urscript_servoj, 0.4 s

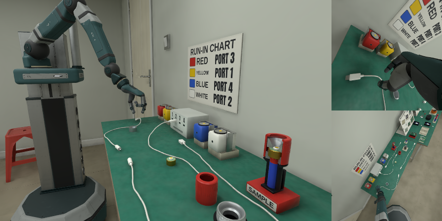R joints -57 50 107 -17 -6, 371 492 869, 9 2 -100, 48 88 6, 17, tips 15 24 124, 15 70 125, 6 43 74. Torso joints 707. Base. Camera 1272 363 1060, -94 28 -21, 29 96 -1
servoj([-0.9871, 0.8667, 1.8701, -0.3018, -0.1080])
rq_move(209)
set_thumb([0.015, 0.024, 0.124])
set_index([0.015, 0.070, 0.125])
set_middle([0.006, 0.043, 0.074])
set_torso([0.707])
set_base([0.000, 0.000, 0.0000])

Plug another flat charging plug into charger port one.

servoj([-1.0445, 0.8522, 1.9139, -0.3499, -0.3648])
rq_move(210)
set_index([0.015, 0.069, 0.125])
set_base([0.000, 0.000, 0.0005])
